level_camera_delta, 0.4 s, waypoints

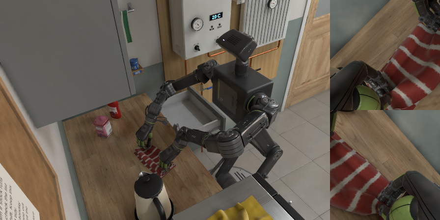R -202 1068 1017, 0 100 -1, -70 -1 -71, 0, tips 17 44 121, 22 59 125, 4 58 124, -13 54 121, -27 55 109. L -86 1068 871, -2 100 -1, 94 2 33, 0, tips 17 -44 122, 22 -58 124, 4 -58 124, -13 -55 122, -28 -57 109. Base. Camera 2002, -6 62 78, 100 9 0

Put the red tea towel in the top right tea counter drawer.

R498476498500500500500t501518491i499485494m501493497r500501500l500500500 L495476500497500506500t502481491i499513495m500505498r500500500l500500500 B500500500
